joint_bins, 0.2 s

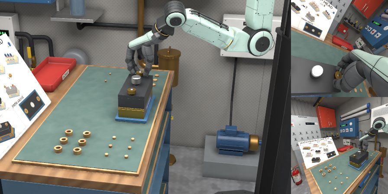R joints -9 -7 124 -29 -91 44, 491 -19 129, 2 -1 -100, 74 -67 2, 29, tips 20 30 149, 31 80 150, 6 77 149, -14 51 68. Torso joints 820. Base. Camera 672 1443 720, -12 -90 -43, -99 13 1

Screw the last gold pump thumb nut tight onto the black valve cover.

128 128 128 128 128 128 106 128 123 129 128 132 129 129 135 129 129 126 133 128 128 128 128
